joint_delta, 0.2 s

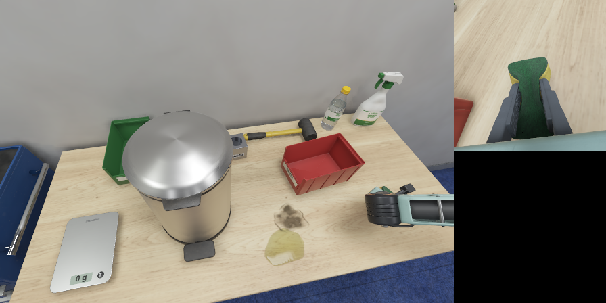R joints 37 91 58 99 47 -93 137, 626 -106 45, 33 -67 -66, -90 -44 0, 26. Torso joints 356. Camera 398 495 749, 59 -11 -80, -18 -98 0

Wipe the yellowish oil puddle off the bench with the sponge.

R483481496563469514483506 T499
